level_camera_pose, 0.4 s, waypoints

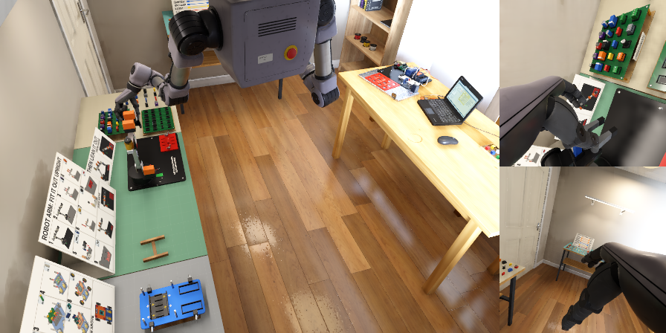R 81 700 1608, -43 86 27, -19 -38 90, 96, tips 15 -12 123, 26 105 124, 5 106 125, -16 106 122, -40 102 103. L -564 942 1328, 10 89 -45, 98 -17 -11, 62, tips 17 -9 125, 24 -85 126, 5 -85 125, -11 -40 66, -27 -37 60. Base. Camera 1947, 0 69 73, 100 0 0
R520675652457586527481462590096t500500500i500500500m500500500r500500500l500500500 L359735582510589455598483489062t500500500i500500500m500500500r500500500l500500500 B500500500

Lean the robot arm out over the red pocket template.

L360739578511585449598481490062t499501500
